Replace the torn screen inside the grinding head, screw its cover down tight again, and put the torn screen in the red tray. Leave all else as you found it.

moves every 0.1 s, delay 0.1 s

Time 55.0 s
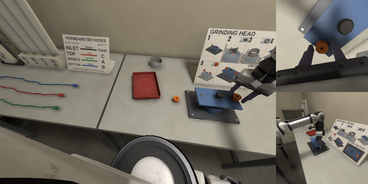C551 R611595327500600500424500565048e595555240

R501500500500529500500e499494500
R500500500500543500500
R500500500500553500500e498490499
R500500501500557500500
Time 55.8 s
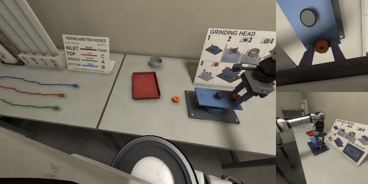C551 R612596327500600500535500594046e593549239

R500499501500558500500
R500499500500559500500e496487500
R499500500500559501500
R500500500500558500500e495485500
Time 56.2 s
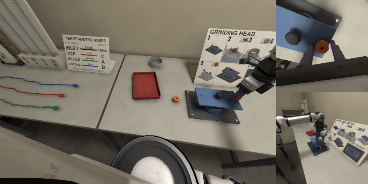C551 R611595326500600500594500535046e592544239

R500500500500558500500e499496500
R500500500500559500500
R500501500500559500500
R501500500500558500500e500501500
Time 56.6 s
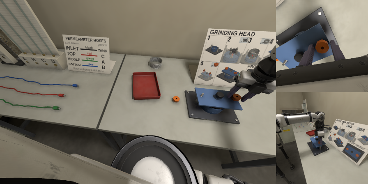C551 R611596327500600500588500453046e591542239

R500500500500558500500
R500501500500559500500e500501499
R500500500500559500500e501503499
R500500500500558500500
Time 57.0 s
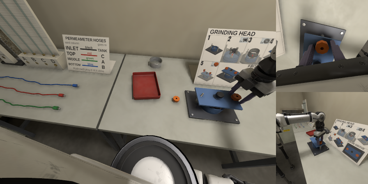C551 R611596327500600500522500403046e591541239

R500500500500558500500e499499499
R500499500500559500500e500501499
R500500499500557500500
R500500499500549500500e497491499
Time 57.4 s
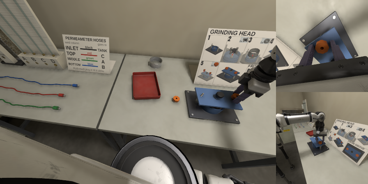C551 R611595327500600500441500419046e591541239

R500500500500538500460
R500500500500522500460
R500501500500508500460
hold
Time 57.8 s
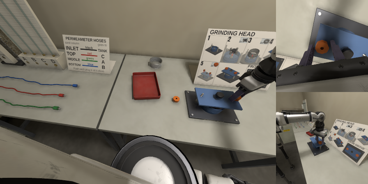C551 R611596327500600500407500462046e590539239

R500500500500500500466
hold
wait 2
R500500500500485500500
R500499500500469500500e502506499
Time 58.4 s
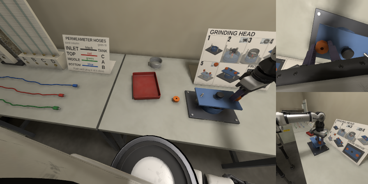C551 R611596327500600500407500464033e590539239

R499499500500456500500
R499499500500447500500e504513499
R499499500500443500500e504513499
R499500500500442500500
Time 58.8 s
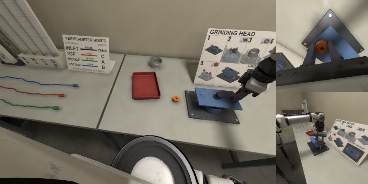C551 R611596327500600500443500418033e591543239

R499500500500441500500e503511499
R499500500500441500500
R499499500500441500500e503511500
R499499500500441501500
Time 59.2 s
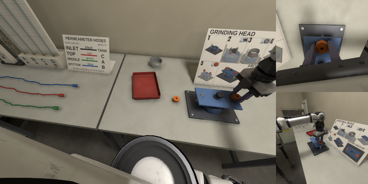C551 R611596327501600500524500403033e593548239

R499499500500441501500e502510500
R498499499500441500500
R499499499500442500500e502509500
R499499499500442501500
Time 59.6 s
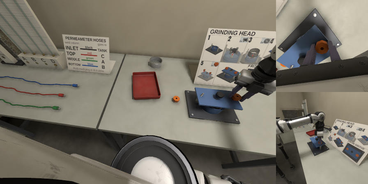C551 R611595326501600500589500454033e594552239

R499499499500441500500e499496499
R499499499500441500500e498491499
R499498499499441500500
R499498499499441500500e501505501
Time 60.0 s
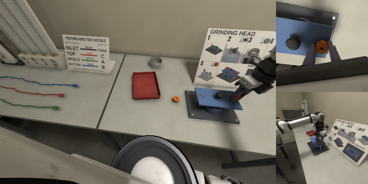C551 R611596326500600501593500537033e594553239

R499498500500442500500e500499501
R500498500500442500500e498491499
R500498500500441500500
R500498500500441500500e501504501
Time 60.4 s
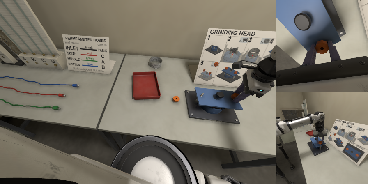C551 R611596327500600500523500597033e594553240

R500498500500441500500e501503502
R500498500500443500500e498491499
R500498500500451500500
R500498500500462500515e500499501
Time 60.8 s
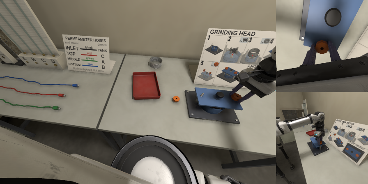C551 R611595327499600500452500588033e594553239

R500498500500478500513
hold
hold
hold
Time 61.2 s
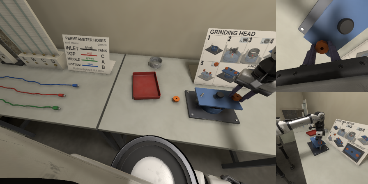C551 R611595327500600500424500565033e594553239

hold
R500501500500502500500
R500501500500514500500
R500501500500529500500e499495500
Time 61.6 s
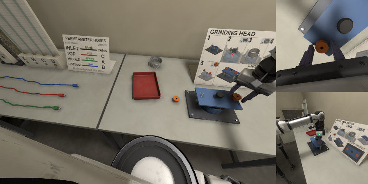C551 R611595327500600500425500566046e594553240

R500500500500543500500
R500500500500553500500e497489498
R500500500500558500500
R501500500500558500500e497487500
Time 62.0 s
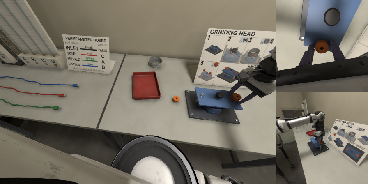C551 R612595327500600500472500596046e594551239

R501500500500558500500
R500500500500559500500e496486500
R500501500500559500500
R500500500500558501500e495485500
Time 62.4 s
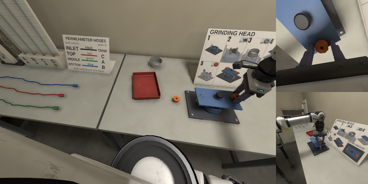C551 R612595327500600500554500584046e592546239

R500500500500558501500
R500499500500559500500e498494501
R499500500500559500500
R499500500500558500500
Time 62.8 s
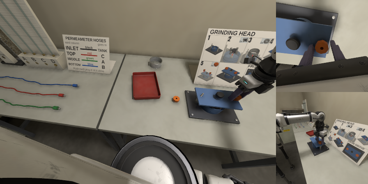C551 R611595326500600500599500515046e591541239

R500499500500558500500e502505500
R500499500500559500500
R500500500500559500500
R500499500500559500500e500500500
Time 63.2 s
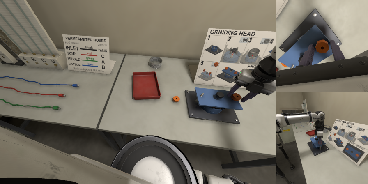C551 R611595327500600500576500435046e591542239

R500500500500558500500
R500501500500558500500e501502500
R500500500500558500500
R500501500500559500500
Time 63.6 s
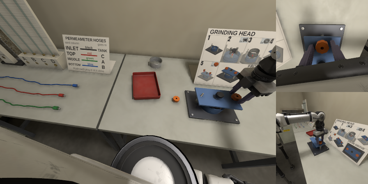C551 R611595327501600500502500400046e591541239

R500500500500559500500e501504500
R499500500501557500500
R500500500501549500500
R500499500500538500460
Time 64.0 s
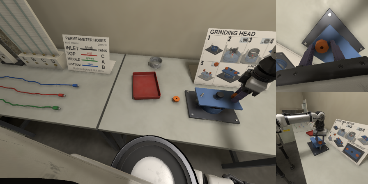C551 R611595327500600500426500433046e591542239

R500500500500522500460
R500501500500508500460
hold
R500500500500500500466
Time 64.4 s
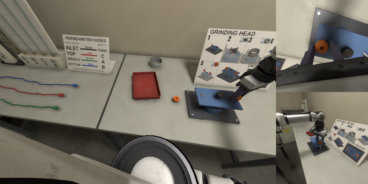C551 R611595328500600500407500463034e590540239

hold
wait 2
R499500500500485500500
R499500500500470500500e502505500
R499500500500456500500
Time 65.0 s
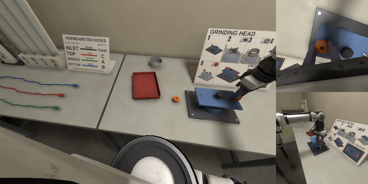C551 R611595328500600500410500457033e591541239

R500500500500447500500e504512500
R500500500500442500500
R500500500500441500500e504512501
R500500500500441500500
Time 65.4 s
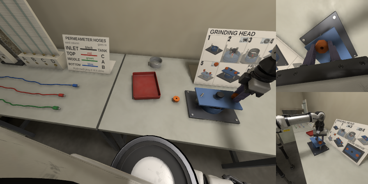C551 R611595327500600500461500408033e592545239

R500500500500441500500e503511501
R500500500500441500500
R500500500500442500500e502509500
R500499500500442500500
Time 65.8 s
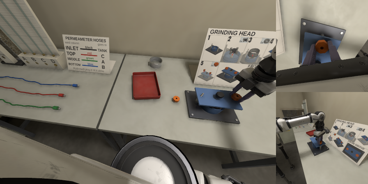C551 R611595327500600500544500410033e593550239

R500499500500441500500e502508501
R500499501500441500500
R500499501500441500500e500499501
R500499501500442500500e498493498
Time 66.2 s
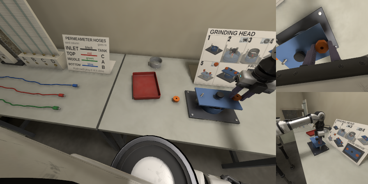C551 R611595326500600500597500474033e594554240

R500499500500442500500e499497499
R499499500500441500500
R499499501500441500500e501504501
R499499501500441500500e498492498
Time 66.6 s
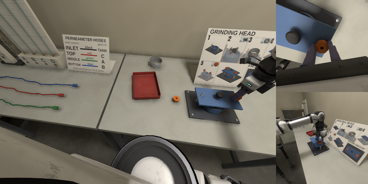C551 R611595326500600500583500555033e594554240

R499499501500441500500e499494500
R499499501500441500500e501503502
R499498501500441500500e501503502
R499498501500442501500e498492499
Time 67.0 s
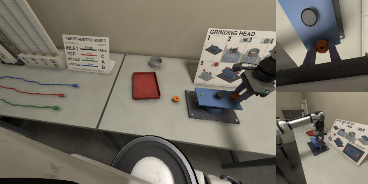C551 R612595327500600500513500599033e594554240

R499498501500443500500e499493501
R499498500500451500500
R499498500500462500514e501505501
R499498500500478500500
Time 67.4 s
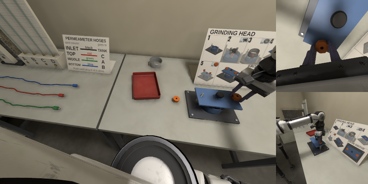C551 R612595327500600500438500579032e594554240

hold
hold
R500499499500500500500
hold
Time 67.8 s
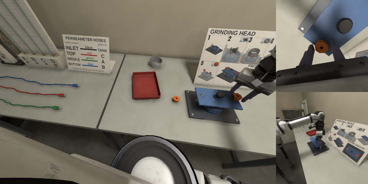C551 R611594327500600500424500565047e594554240

R500501500500503500500
R500500500500515500500
R500500500500529500500e499494500
R500501500500543500500
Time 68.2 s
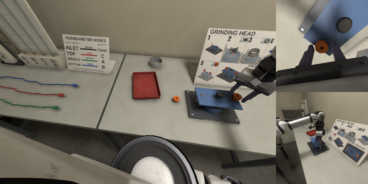C551 R612594327500600500430500571047e594554240

R500501500500553500500e498491499
R500501500500557500500e497489498
R500500500500558500500e497488499
R500500500500559500500e497489499
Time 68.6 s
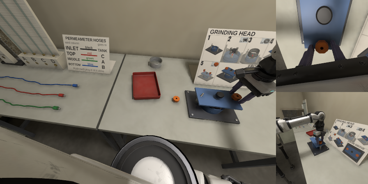C551 R612595327500600500493500600047e593550239

R500500500500559500500e496487498
R500500499500558500500
R500500500500558500500e496487499
R500500500500559500500
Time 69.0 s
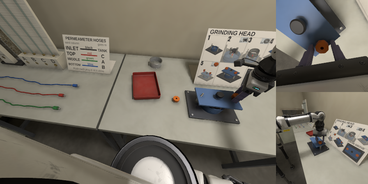C551 R611595326500600500571500571047e592545239

R500499500500559500500e495485500
R500500500501558500500e498495499
R500500500501558500500
R500501500500559501500
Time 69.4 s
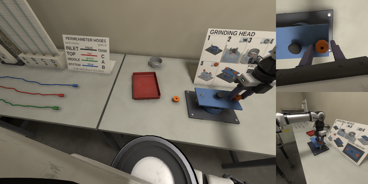C551 R611595326500600500600500494047e591541239

R501500500500559500500e501503501
R500500500500558500500
R500500500500558500500
R500499500500559500500e500500500
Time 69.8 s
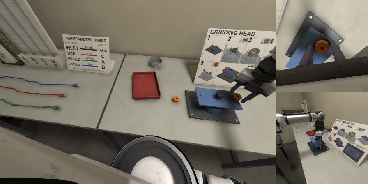C551 R611595327500600500561500421047e591541239

R500501500500559500500
R500501500500558500500e502505500
R500500500500558500500
R500500500500559500500
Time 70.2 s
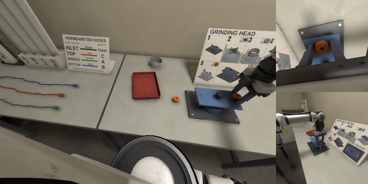C551 R611595327501600500480500402047e591541239

R500500500500557500500e500501499
R499500500500549500500
R500501500500538500460
R500499500500522500460
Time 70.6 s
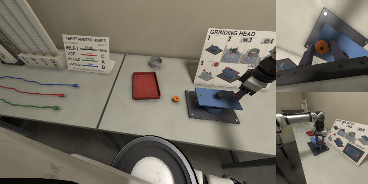C551 R611595327500600500416500446047e591541239

R500500500500508500460
hold
hold
R500500500500500500465
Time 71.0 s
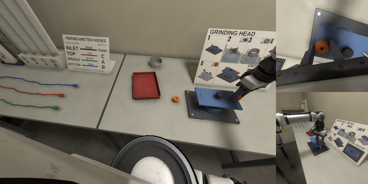C551 R611595327500600499407500463035e590540239

hold
hold
R500500500500486500500
R500500500500470500500
R500499500500455500500
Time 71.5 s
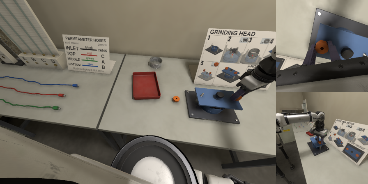C551 R611595327500600499410500457032e591541239

R499499500500447500500e504512500
R499499500500443500500
R499499501500441500500e503510501
R499499501500441500500
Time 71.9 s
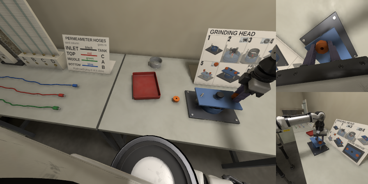C551 R611595327501600500461500408032e592547239

R499499500500441501500e503510502
R499499500500441501500
R499499500500441500500e502509500
R500499500500442500500
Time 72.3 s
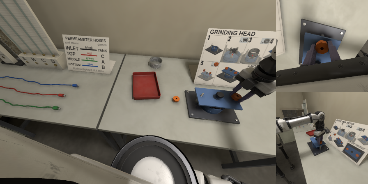C551 R611595327500600500544500410032e594551239

R500499500500442500500e502509502
R499499500500441500500e499496499
R499499500500441500500e498492498
R499499500500441500500
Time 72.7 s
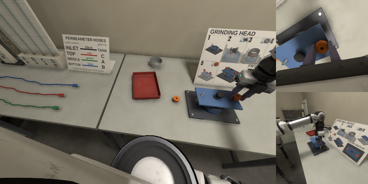C551 R611595326500600501597500474032e594553240

R499499500500442500500e502507502
R499499500500442500500e500499501
R499499500500441500500e498491499
R500499500500441500500
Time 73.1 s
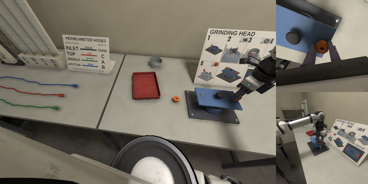C551 R611595326500600501583500555032e594554240

R500498500500441500500e501505500
R500497500500441500500e500499501
R500496500500441500500e498491500
R500495500500442500500e499495500
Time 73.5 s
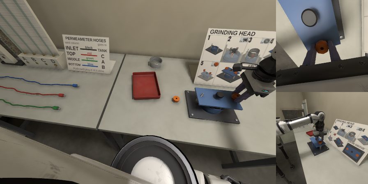C551 R612595327499600500513500599032e594554240

R500495500500443500500e501502503
R500497500500451500500e502507503
R500499500500462500500
R500499500500478500500
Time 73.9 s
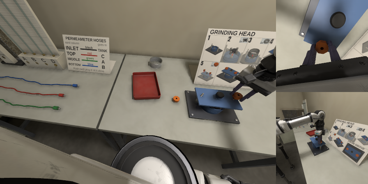C551 R612593327499600500438500578032e594554240

hold
hold
hold
R500494500e498490500
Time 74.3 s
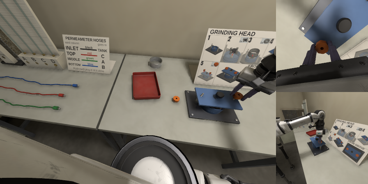C551 R611593327500600500424500565032e595555241

R500487501500501500500e496481500
R500479500500506499500e494474500
R502477499500512500500e494477501
R513483499500517500500e496486503
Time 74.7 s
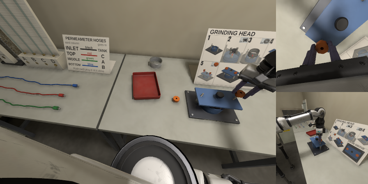C551 R611588327500600499426500567032e593548241

R526493499500521500500e499494506
R540498498500527500500e500497509
R548501497500532500500e501499514
R544512497500533500500e503505514
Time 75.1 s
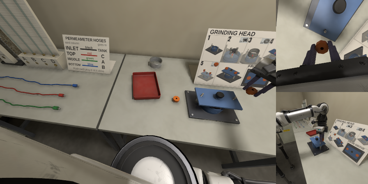C551 R622584327499600500450500587032e592544243

R534525498500532499500e504510509
R519538499500533499500e504515500
R507546500500534499500e504518495
R501548500500532499500e504518494
